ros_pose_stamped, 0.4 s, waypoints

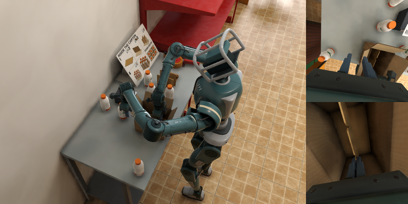R 320 134 995, -9 0 -100, -1 -100 0, 2. L 465 267 1153, 0 0 -100, 0 -100 0, 33. Base. Camera -48 1089 2432, 25 -58 -78, -92 -39 -1
right_pose: {position: {x: 0.3197, y: 0.1342, z: 0.9953}, orientation: {x: 0.999, y: -0.004, z: -0.044, w: 0.000}}
right_gripper: {position: 0.0020}
left_pose: {position: {x: 0.4648, y: 0.2674, z: 1.1533}, orientation: {x: -1.000, y: -0.001, z: 0.002, w: 0.000}}
left_gripper: {position: 0.0326}
base: {forward: 0.0000, left: 0.0000, turn_left: 0.000}

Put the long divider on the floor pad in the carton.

right_pose: {position: {x: 0.3189, y: 0.1343, z: 0.9861}, orientation: {x: 0.999, y: -0.004, z: -0.044, w: 0.001}}
right_gripper: {position: 0.0003}
base: {forward: 0.0000, left: 0.0002, turn_left: 0.000}
